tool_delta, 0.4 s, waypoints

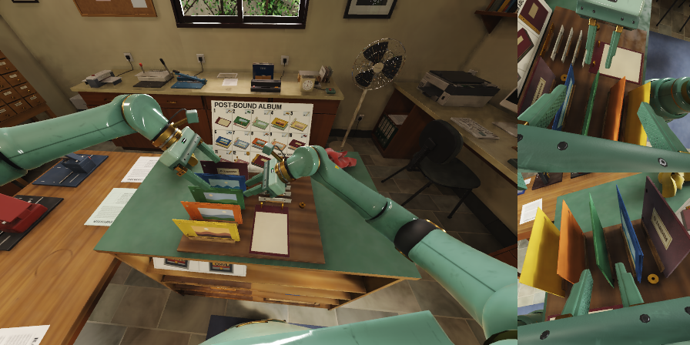R -31 430 350, -79 61 6, 8 1 100, 32. L -135 344 341, 61 79 -6, -8 -1 -100, 98. Base. Head -7 46. Camera 571, 0 72 70, 100 0 0

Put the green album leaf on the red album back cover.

R498499537499500500500 L500500500 B500500500 E500500
